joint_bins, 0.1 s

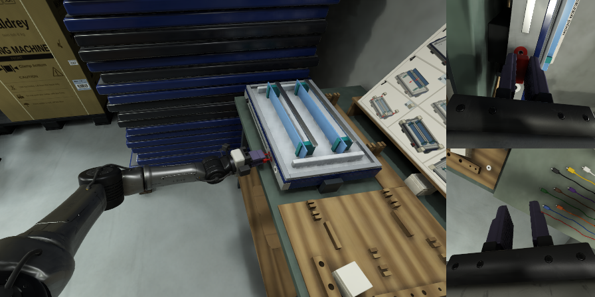R joints 122 78 -74 141 111 -104 66, 303 -321 383, 39 0 -92, -1 -100 0, 25. L joints 36 48 -55 84 -119 -13 -93, 655 291 42, 89 -47 0, 0 0 100, 15. Torso joints 304. Base. Head 44 48. Camera 217 54 624, 48 46 -74, 69 -72 0

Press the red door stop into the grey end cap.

128 128 128 128 128 128 128 69 129 127 128 127 128 128 128 0 128 128 128 128 128 128
